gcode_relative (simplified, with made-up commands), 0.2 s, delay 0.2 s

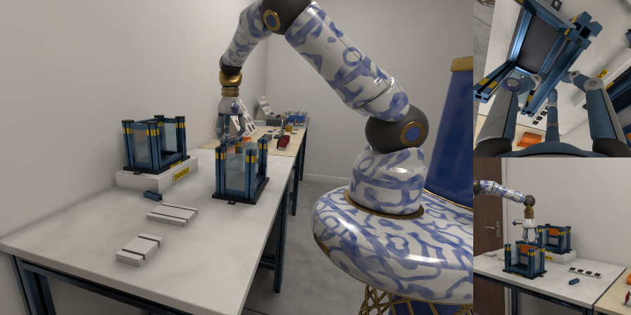R 348 -389 179, 2 0 -100, 87 -50 2, 27, tips 0 -18 147, 19 12 147, -19 12 147. Base. Camera 495 427 355, -20 -94 -28, -98 21 1

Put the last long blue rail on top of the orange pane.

G91 G1 X0.1 Y0.0 Z-2.0 A0.0 B0.0 C0.0 S11.5
